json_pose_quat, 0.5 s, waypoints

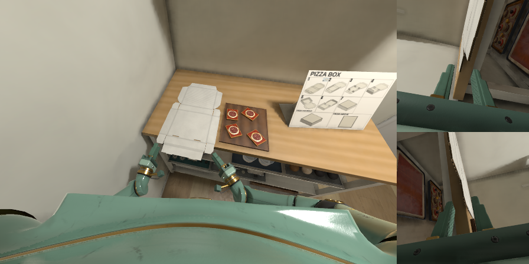R 366 -65 879, 82 57 0, 0 0 100, 30. L 405 243 878, 98 -17 0, 0 0 -100, 30. Base. Camera 97 4 1512, 55 3 -83, 5 -100 0
{"right": {"position": [0.366, -0.065, 0.879], "rotation": [0.327, 0.327, 0.628, 0.626], "gripper": 0.030}, "left": {"position": [0.405, 0.243, 0.878], "rotation": [0.455, -0.454, 0.541, -0.542], "gripper": 0.030}, "base": [0.000, 0.000, 0.000]}

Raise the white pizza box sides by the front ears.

{"right": {"position": [0.378, -0.057, 0.879], "gripper": 0.033}, "left": {"position": [0.420, 0.239, 0.879], "rotation": [0.453, -0.452, 0.543, -0.544], "gripper": 0.024}}
